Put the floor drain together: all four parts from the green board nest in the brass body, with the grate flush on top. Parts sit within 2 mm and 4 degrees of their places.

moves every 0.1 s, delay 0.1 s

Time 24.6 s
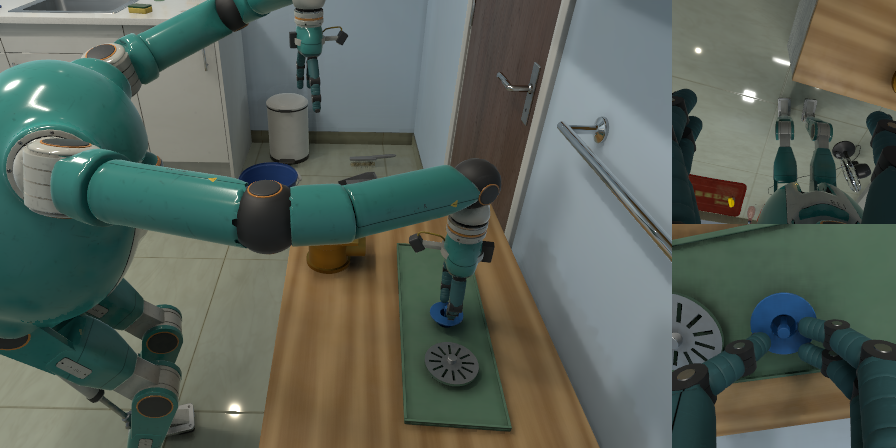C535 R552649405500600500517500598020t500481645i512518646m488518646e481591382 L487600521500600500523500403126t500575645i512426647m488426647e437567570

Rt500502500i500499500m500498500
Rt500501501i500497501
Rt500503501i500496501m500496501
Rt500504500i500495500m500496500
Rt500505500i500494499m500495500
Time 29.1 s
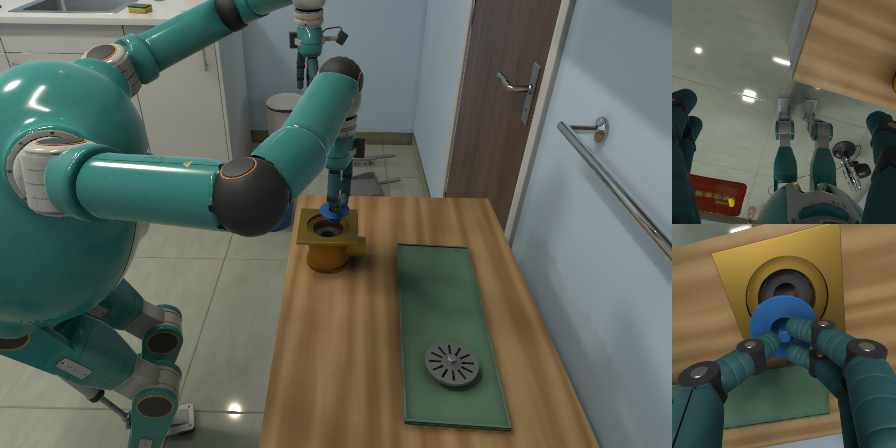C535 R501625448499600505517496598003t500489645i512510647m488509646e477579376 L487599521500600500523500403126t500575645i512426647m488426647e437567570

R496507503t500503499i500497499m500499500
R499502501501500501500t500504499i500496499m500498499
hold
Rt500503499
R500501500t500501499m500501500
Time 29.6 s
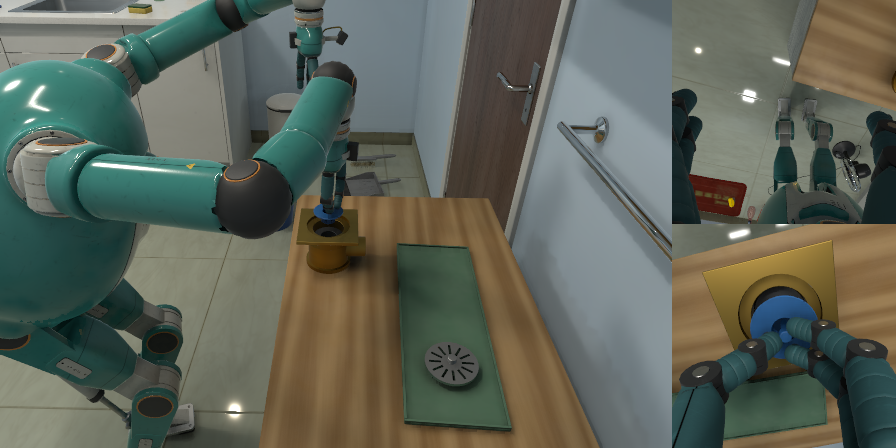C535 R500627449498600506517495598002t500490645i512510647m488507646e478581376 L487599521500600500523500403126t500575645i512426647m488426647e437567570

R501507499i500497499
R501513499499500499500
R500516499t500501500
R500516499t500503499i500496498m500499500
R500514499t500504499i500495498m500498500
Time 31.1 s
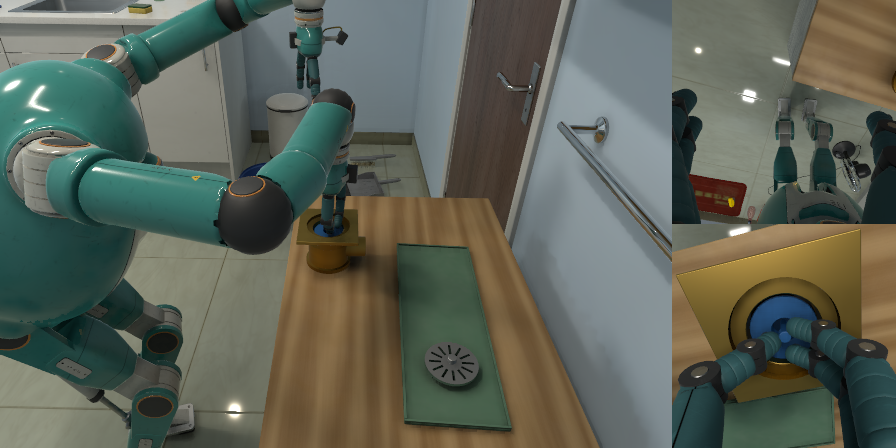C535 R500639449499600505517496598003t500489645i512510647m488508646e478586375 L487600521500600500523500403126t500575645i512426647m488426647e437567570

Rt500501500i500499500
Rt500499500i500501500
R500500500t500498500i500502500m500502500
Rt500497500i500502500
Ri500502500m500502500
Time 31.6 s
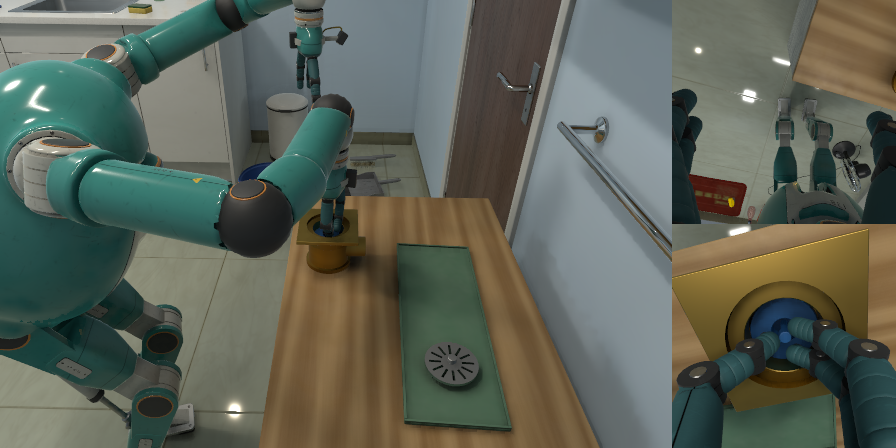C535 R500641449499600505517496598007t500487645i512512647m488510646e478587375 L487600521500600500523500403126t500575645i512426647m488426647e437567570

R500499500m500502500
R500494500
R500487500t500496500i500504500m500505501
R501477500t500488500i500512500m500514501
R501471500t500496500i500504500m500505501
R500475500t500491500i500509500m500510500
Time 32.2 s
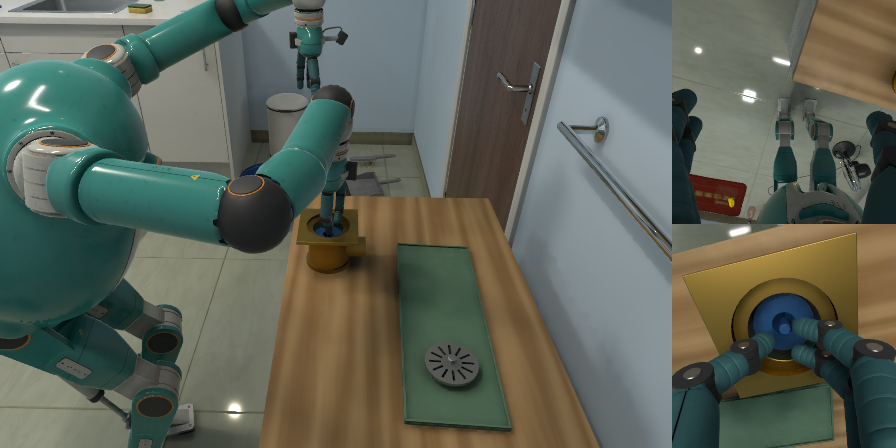C535 R500635449499600505517495598017t500482646i512517647m488515646e478584375 L487600521500600500523500403126t500575645i512426647m488426647e437567570

R500483500t500486500i500514500m500514500e499489501
R500492500t500483500i500517500m500518500
hold
hold
R500500500
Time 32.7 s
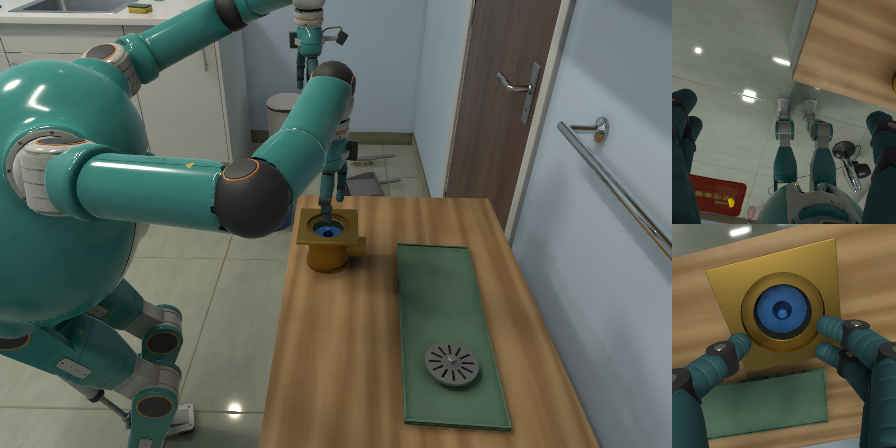C535 R500627449499600505517496598054t500464646i512535647m488535647e477580376 L487600521500600500523500403126t500575645i512426647m488426647e437567570

Rt500498500i500502500
Rt500494502i500506501m500506501
Rt500482503i500518502m500517502
Rt500472502i500525502m500524502
Rt500469498i500530499m500530499
Rt500480497m500522497
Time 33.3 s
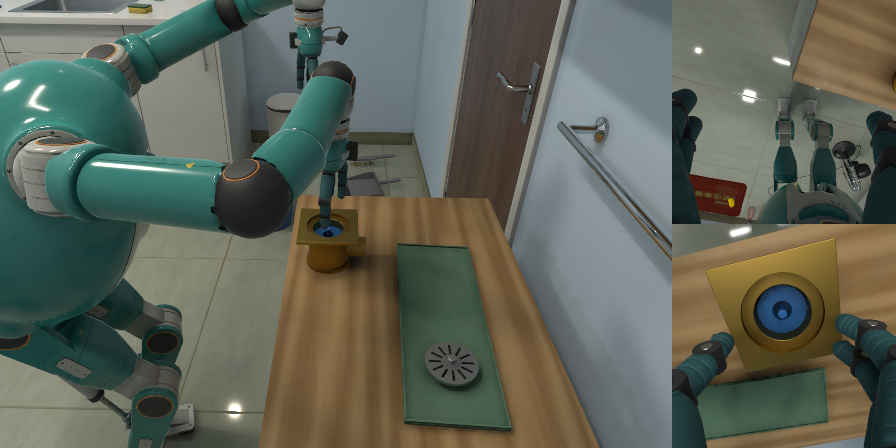C535 R500627449499600505517496598090t500445649i512552649m488552649e477580376 L487600521500600500523500403126t500575645i512426647m488426647e437567570

Rt500489497i500512497
hold
Rt500499499
R500500499t500505500i500497500m500496500
R503500495t500503501i500498501m500497501
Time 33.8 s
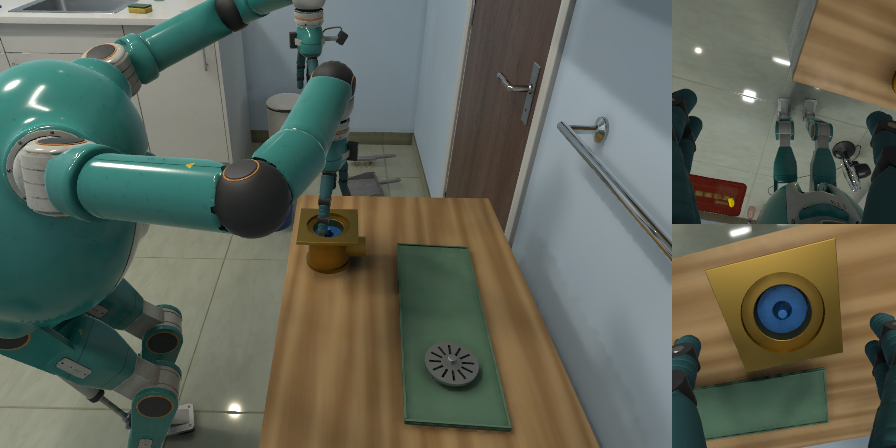C535 R500627449499600505517496598126t500424645i512573647m488573646e477580376 L487600521500600500523500403126t500575645i512426647m488426647e437567570

R508500489t500507502i500495502m500494502
R516500479t500506500i500494500m500494500
R522499469499500500500t500510499i500490499m500489499
R527500462t500508499i500492499m500491499
R529502460499500499500t500507499i500491499m500490499
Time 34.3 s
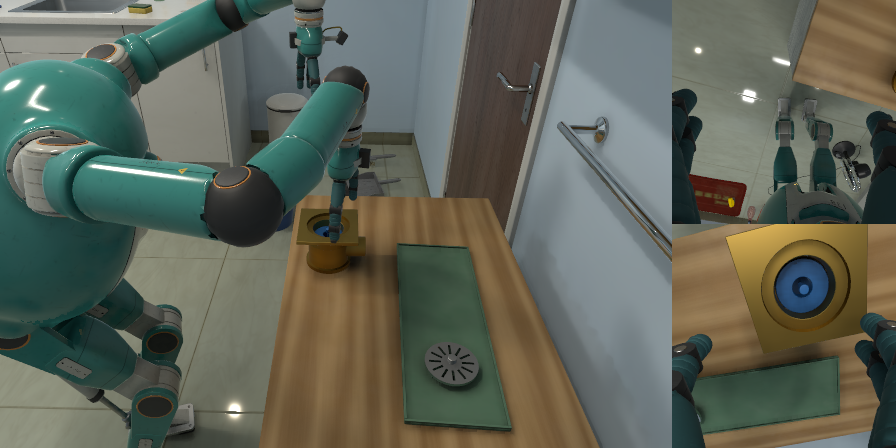C535 R508627438499600504517496598109t500436646i512563647m488561647e474581369 L487600521500600500523500403126t500575645i512426647m488426647e437567570

R529504458t500506500i500489500m500489500
R529505458t500506500i500489500m500488500
R529508459499500500500t500507500i500489500m500488498e494499491
R529510459t500507500i500489496m500488493
R529512459498500499500t500508499i500489492m500487487
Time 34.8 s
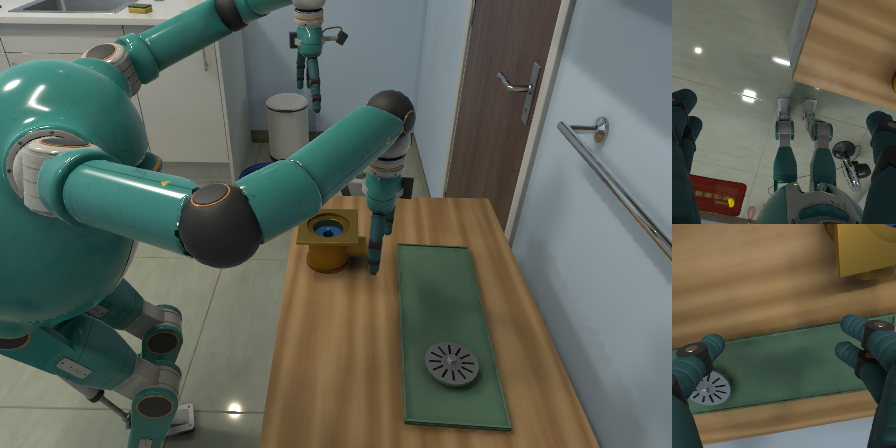C535 R522629418499600503517497598086t500445646i512550647m488547646e471581363 L487599520500600500523500403126t500575645i512426647m488426647e437566570

R529515460t500508499i500487486m500488486
R529515461t500509495i500488487m500489490
R529515460t500509492i500489491m500490495
R529514460499500499500t500509489i500490497m500490499
R528515461498500499500t500512488i500494499m500495500
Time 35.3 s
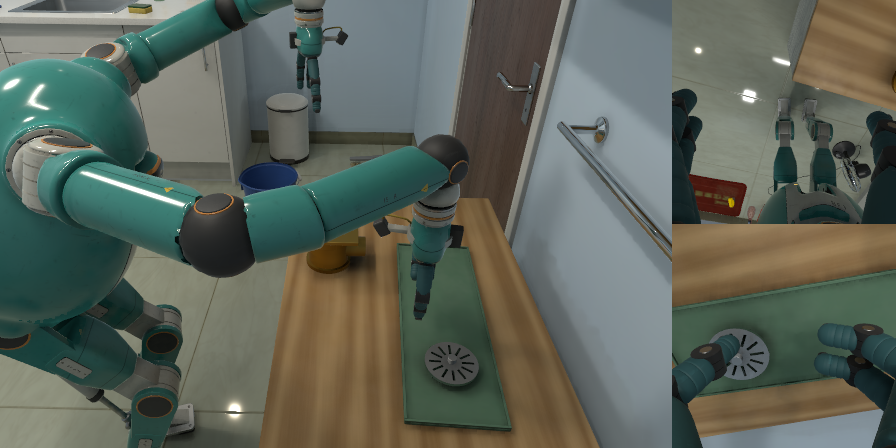C535 R538637396499600502517498598054t500458642i512530631m488528631e471585363 L487600521500600500523500403126t500575645i512426647m488426647e437566570

R524519465t500510492i500495500m500496501
R520521472t500508495i500496500m500498500
R512519484t500506499
R505515494t500505500
R502508499t500504500
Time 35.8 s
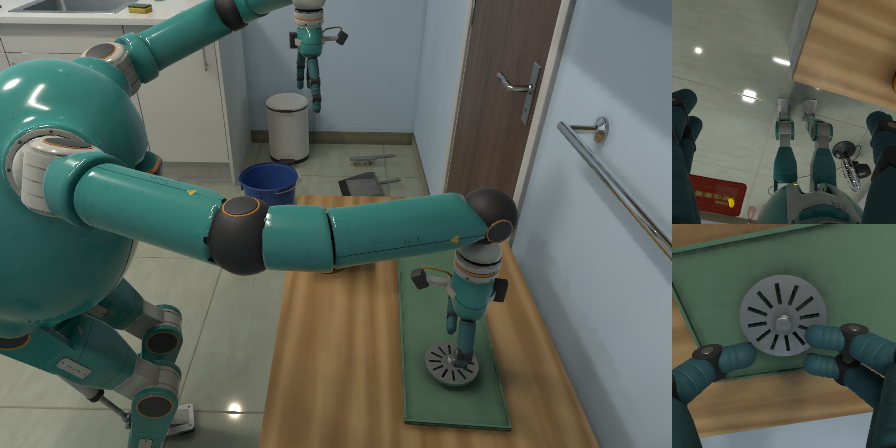C535 R550647379499600501517499598032t500473629i512522631m488521631e476590371 L487600521500600500523500403126t500575645i512426647m488426647e437566570

R500503500t500505499i500499499m500498499
R500500500t500500499i500499500m500499500
Rt500501499i500497499m500498499
Rt500499500i500500501m500500501
R500503501t500502500i500499500m500499500
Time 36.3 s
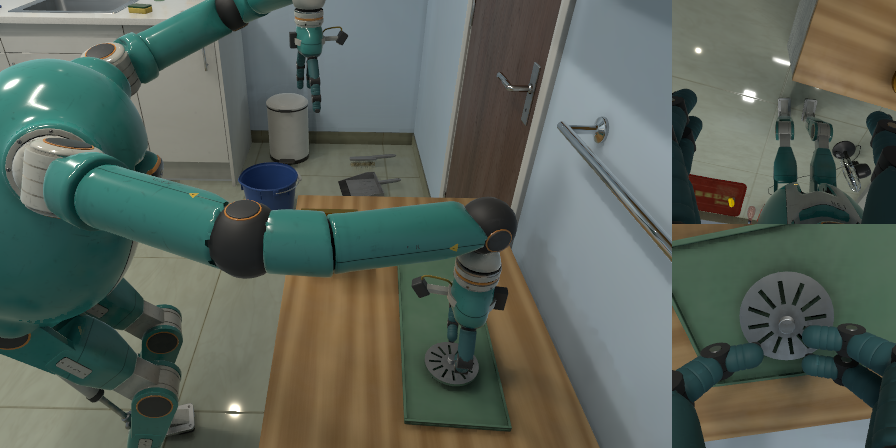C535 R550649379500600500517500598026t500477629i512520630m488520630e476591371 L487599521500600500523500403126t500575645i512426647m488426647e437566570

R500507501t500503501
R500512501t500503500i500498499m500498499
R500514500i500499500m500499500
R500513500t500501499i500498499m500498499
R500509500t500499500i500500501m500501500
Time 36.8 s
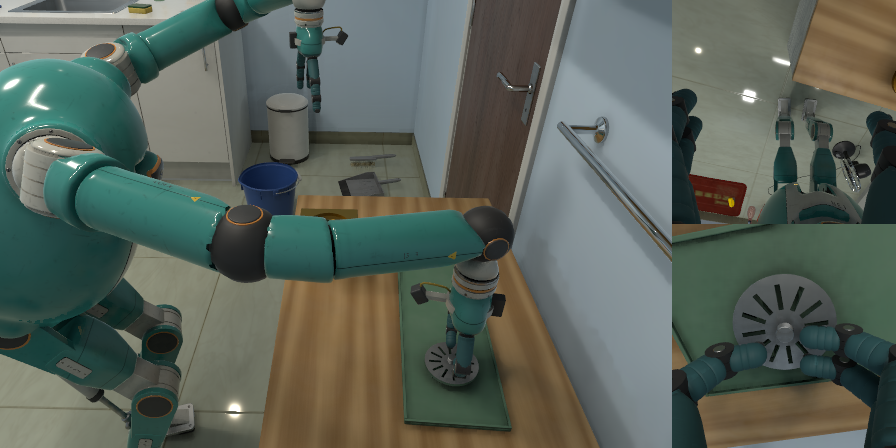C535 R550654379500600500517500598022t500480629i512518630m488519630e476594371 L487600521500600500523500403126t500575645i512426647m488426647e437566570

R500504500t500502500i500498500m500499500
Rt500500501i500501501m500500501
Rt500504501i500496500m500497501
Rt500505500i500495500m500496500
Rt500505500m500495500
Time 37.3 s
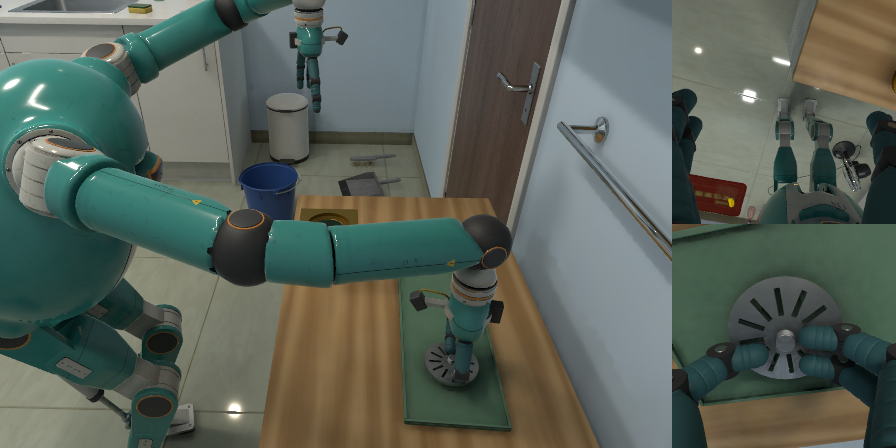C535 R550656379500600500517500598018t500482630i512517631m488517631e476595371 L487600521500600500523500403126t500575645i512426647m488426647e437566570

Rt500504500i500495500m500495500
Rt500503500i500500499m500495500
Rt500503500i500501500m500495500
Rt500503500m500495500
Rt500499500m500495500
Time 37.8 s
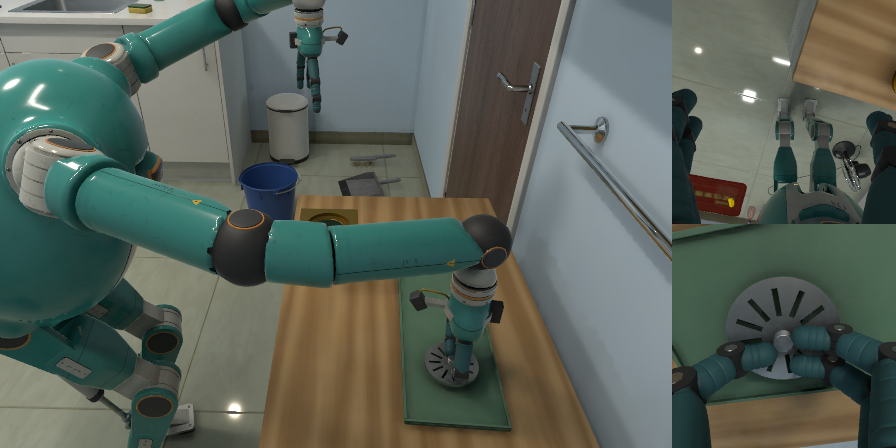C535 R550656379500600500517500598008t500487630i512514630m488511631e476595371 L487600521500600500523500403126t500575645i512426647m488426647e437566570

Rm500495500
Rt500502498i500498499m500499499
Rt500507496i500494497m500497497
Rt500510495i500492496m500496496
hold
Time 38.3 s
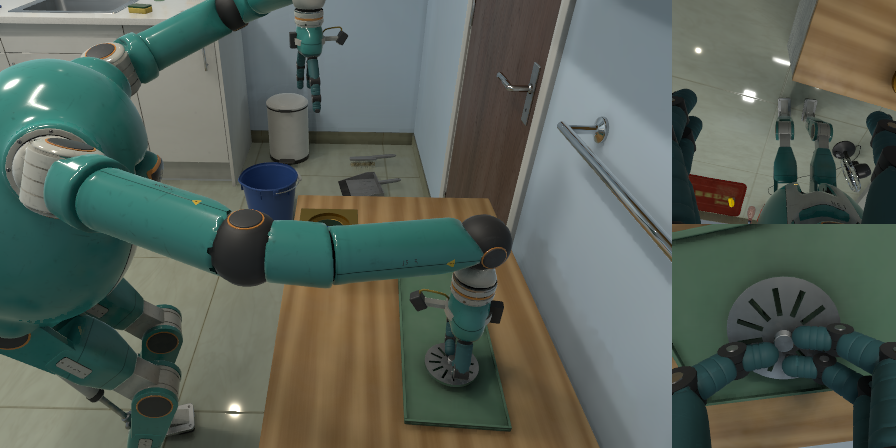C535 R550656379500600500517500598004t500488629i512513630m488505630e476595371 L487600521500600500523500403126t500575645i512426647m488426647e437566570

Rm500497499
Rt500507496i500492497m500498500
R500497500i500491497m500498500e500495499
R500493500t500508495m500498499
R500486500t500509495i500490496m500497499
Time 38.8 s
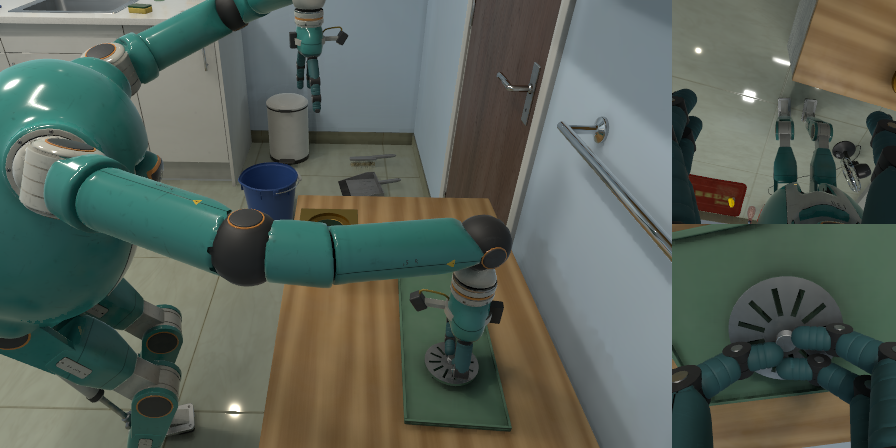C535 R550656379500600500517500599000t500491629i512513630m488501627e476594371 L487600520500600500523500403126t500575645i512426647m488426647e437567570

R500481501t500509494i500489495
R499479501t500510493m500497498
R499480500t500511492i500487494m500496498
R500485500t500512491i500486493m500495497
R500491500t500513491
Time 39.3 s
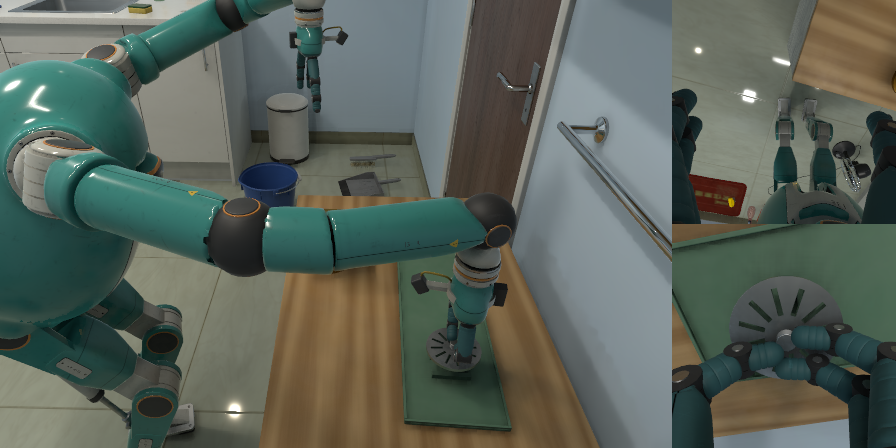C535 R550646379500600500517500599000t500491629i512513631m488500627e476589370 L487599521500600500523500403126t500575645i512426647m488426647e437567570

R500496500i500485493m500494497
R500498500
hold
hold
R498494502
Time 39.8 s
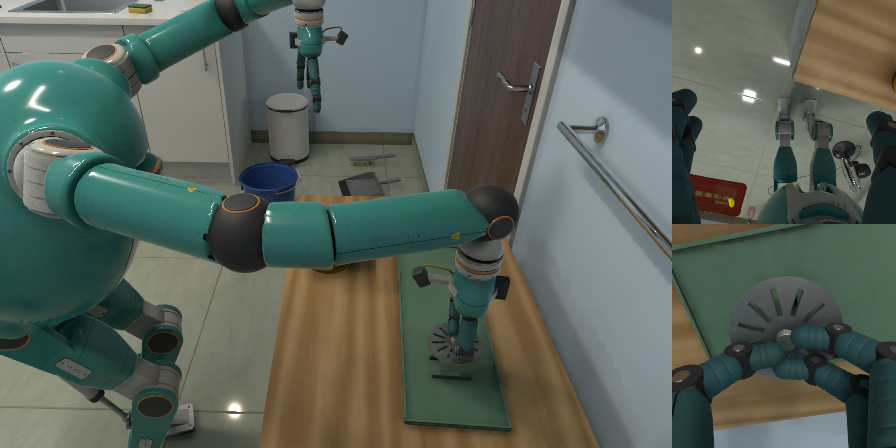C535 R550645379500600500517500598000t500492630i512513631m488499628e476589370 L487600521500600500523500403126t500575645i512426647m488426647e437567570

R496490506
R489488517
R481489528
R474490535
R472490539e491491488
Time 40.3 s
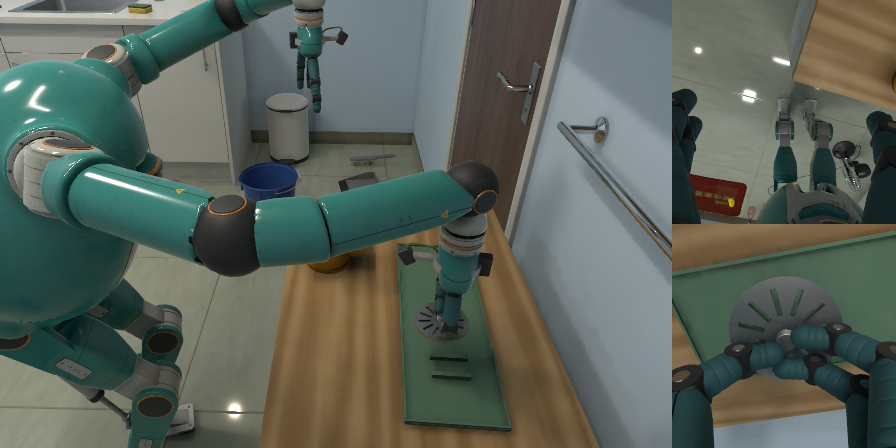C535 R544640388500600500517500598000t500491630i512513631m488499628e473587366 L487600521500600500523500403126t500575645i512426647m488426647e437567570

R471490541e493491492
R471490541e496494496
R471492541e500497500
R472492541e502497503
R471493541e504498506
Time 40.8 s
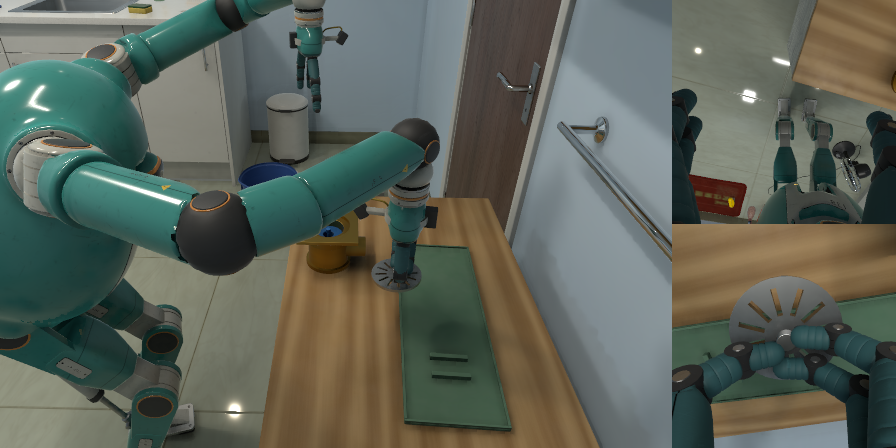C535 R528635410501600500517500598000t500492630i512513631m488499628e470583362 L487600520500600500523500403126t500575645i512426647m488426647e437567570

R472491542e505495509
R471496541
R471498541
R471499541
R472498541
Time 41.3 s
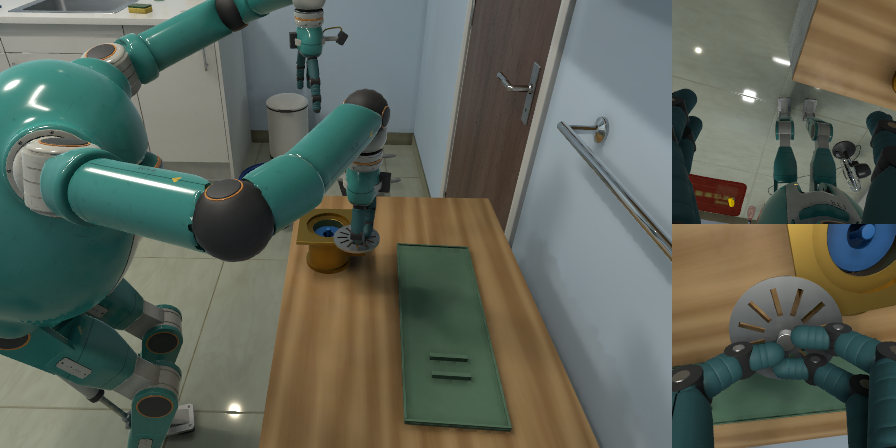C535 R510633435501600500517500598000t500492630i512513631m488499628e475582370 L487600521500600500523500403126t500575645i512426647m488426647e437567570

R474501537
R478504532
R486507521
R493508510e503501507
R497505503e500499500
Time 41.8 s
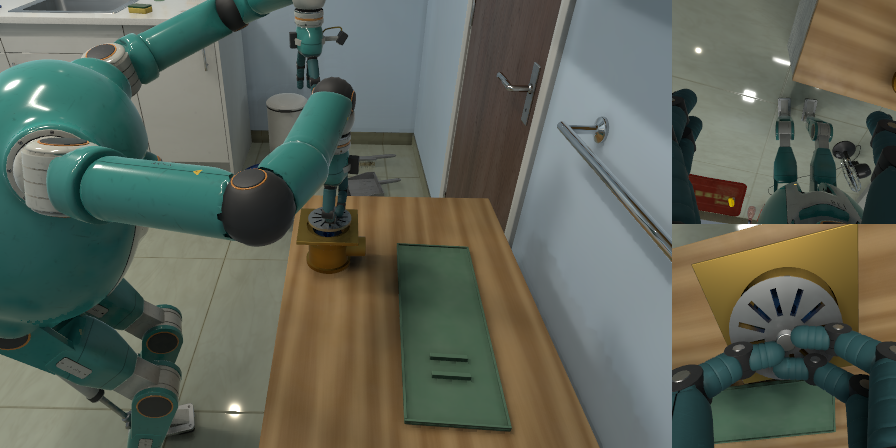C535 R500636449500600500517500598000t500492630i512513631m488499628e479584378 L487600521500600500523500403126t500575645i512426647m488426647e437567570

hold
hold
hold
R501502500500500501500
R501504499
R500506499500500501500
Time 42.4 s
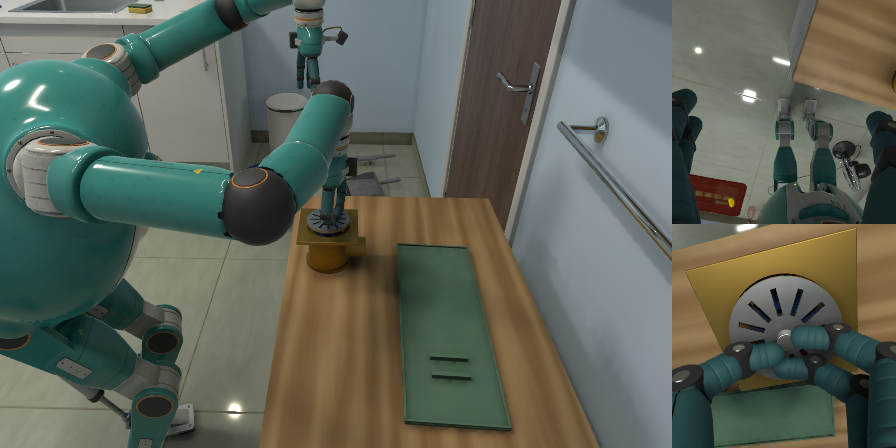C535 R500636449500600500517500598000t500492630i512513631m488499628e479584378 L487599521500600500523500403126t500575645i512426647m488426647e437567570

R500506500
R500505500
R499504500
hold
hold
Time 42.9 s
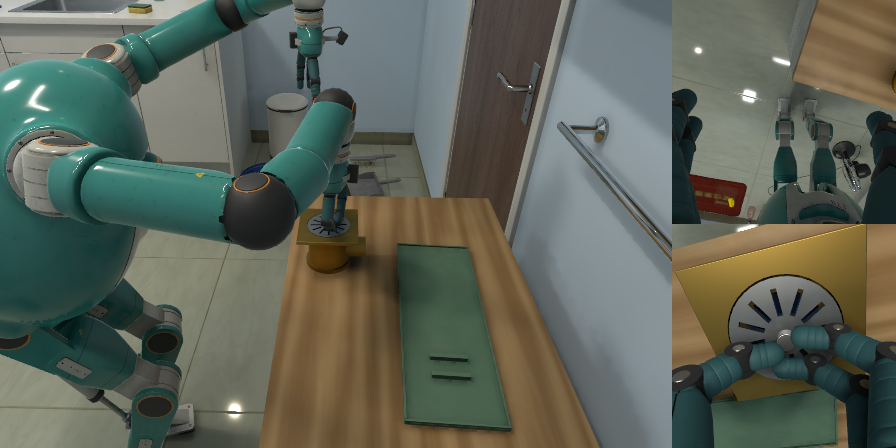C535 R500639449499600500517500598000t500492630i512513631m488499628e479586377 L487600521500600500523500403126t500575645i512426647m488426647e437567570

R500500500
hold
R500501500t500511493i500488495m500496497
Rt500504498i500496499m500498499
Rt500499500i500501500m500501500
Rt500498500i500502500m500502500
Rt500497500i500503500m500504500
Rt500496500i500504500m500505500
Rt500490500i500508499m500515501
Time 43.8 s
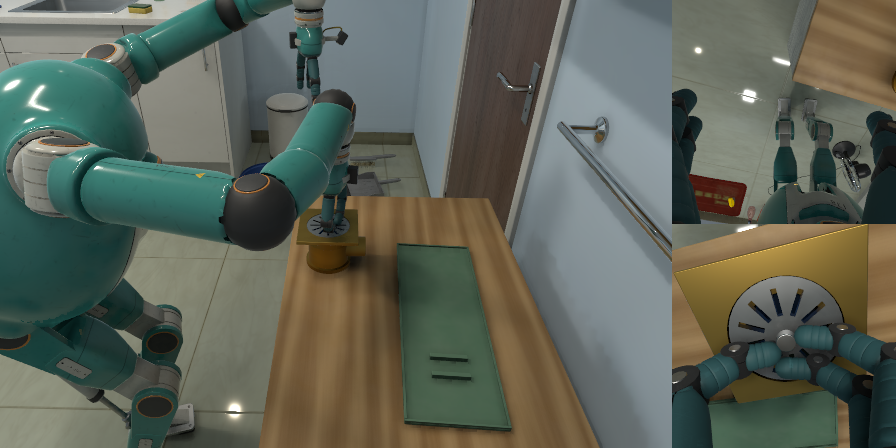C535 R500640449499600500517500598004t500488630i512516632m488503628e479586377 L487600521500600500523500403126t500575645i512426647m488426647e437567570

Rt500493500i500506499m500514502
Ri500501500
Ri500497500
R500499500t500498500i500498500m500504501
R500495500t500499500
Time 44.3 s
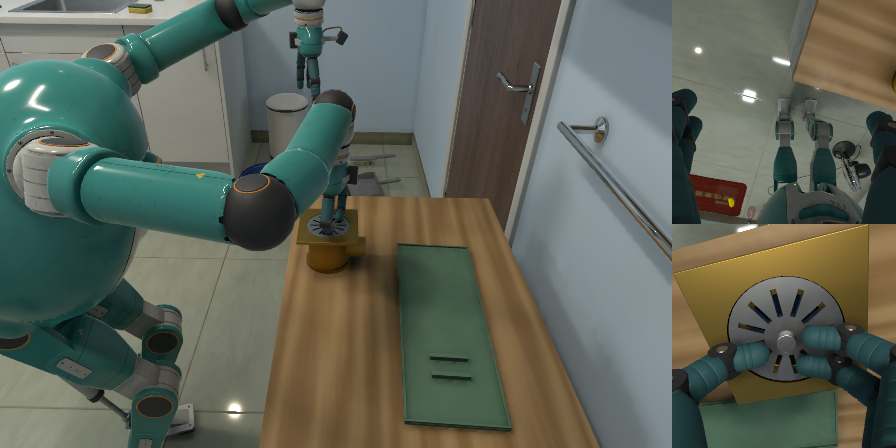C535 R500640449499600500517500598020t500481630i512519631m488516630e479586377 L487600521500600500523500403126t500575645i512426647m488426647e437567570

R499488500t500497500i500502500m500505501
R497479500t500494500i500506500m500507500
R493471500t500497500i500503500m500504500
R482467500t500490500i500510500m500510500
R472469499t500498500i500502500m500503500
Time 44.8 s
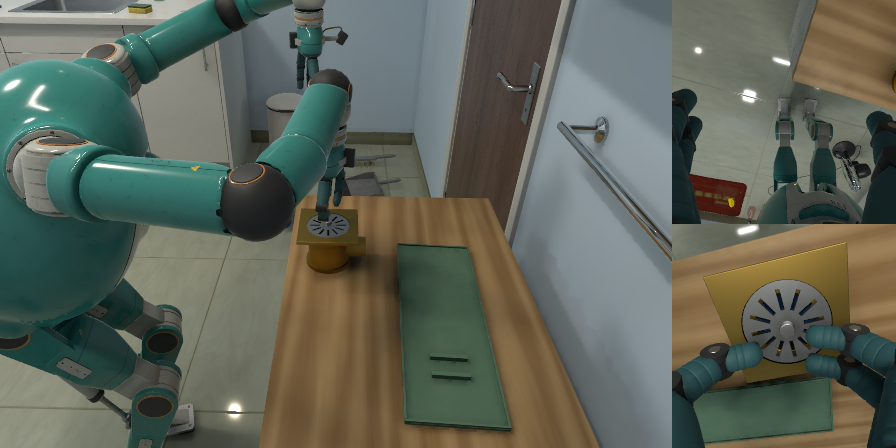C535 R498629449499600501517500598030t500476630i512523631m488523631e478582377 L487600521500600500523500403126t500575645i512426647m488426647e437567570

R469474500t500491501i500509502m500510502
R471479500t500499500i500501500m500501500e496485497
R479485500t500493503i500509506m500509506
R487491500t500491510i500512514m500511514
R494497500t500480515i500519514m500519514
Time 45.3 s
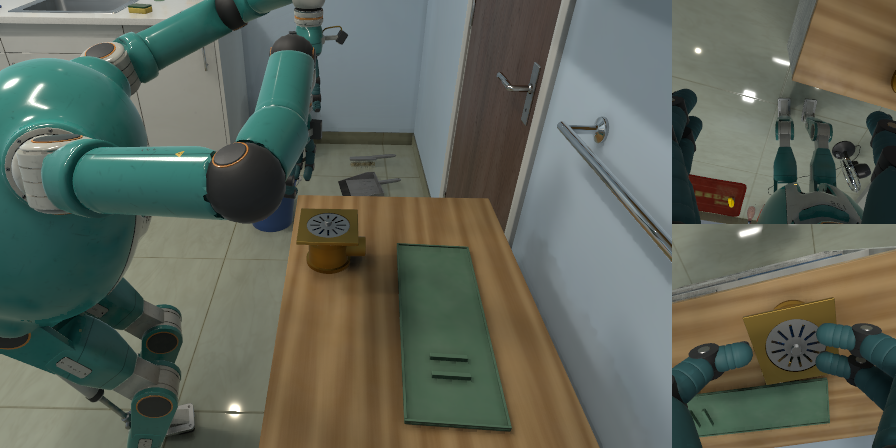C535 R484618448499600501517500598048t500468632i512533635m488533635e476575376 L487599521500600500523500403126t500575645i512426647m488426647e437566570

Ri500514508
R500500500t500489506i500509503m500509503
hold
Ri500502500
hold
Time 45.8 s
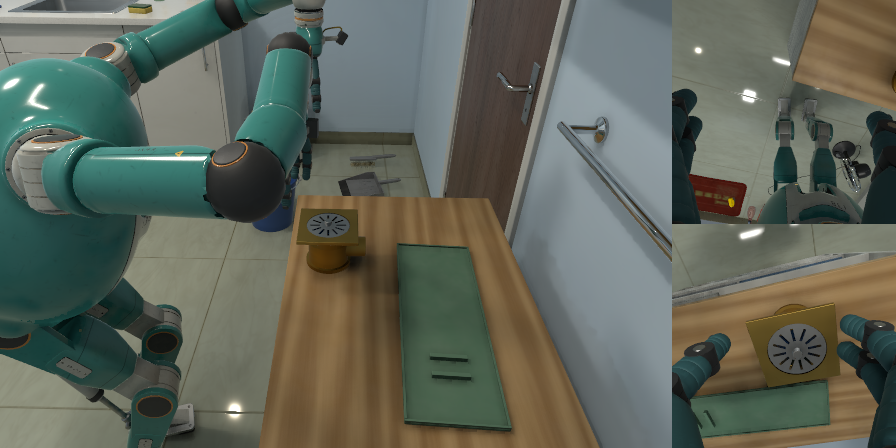C535 R483617448499600500517500598085t500449646i512551647m488551647e476574376 L487600521500600500523500403126t500575645i512426647m488426647e437566570

Rt500499500
hold
hold
hold
hold
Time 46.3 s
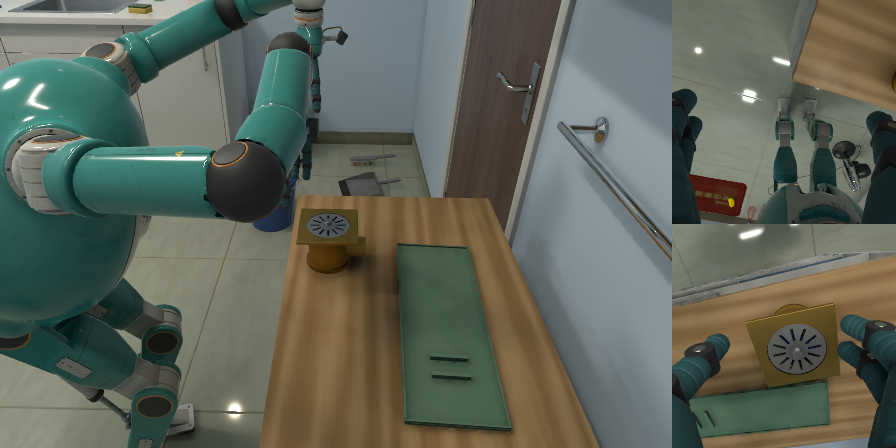C535 R483617448499600500517500598086t500448646i512551646m488551647e476574376 L487600521500600500523500403126t500575645i512426647m488426647e437566570

hold
hold
hold
hold
hold
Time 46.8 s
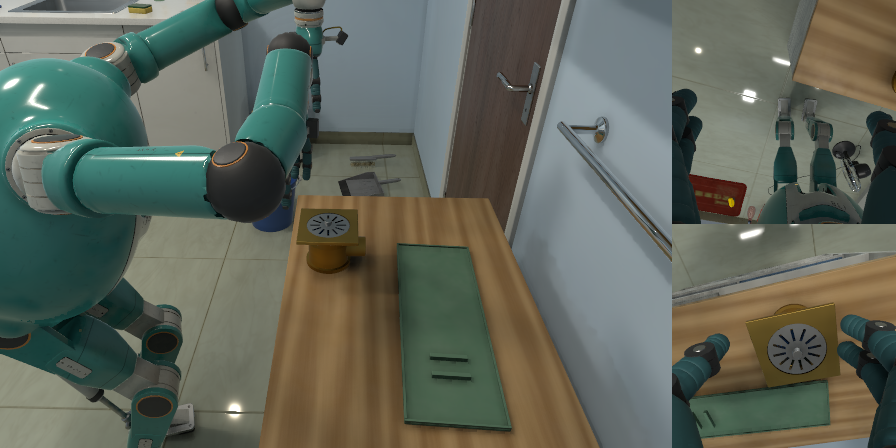C535 R483617448499600500517500598086t500448646i512551646m488551647e476574376 L487600521500600500523500403126t500575645i512426647m488426647e437566570

done
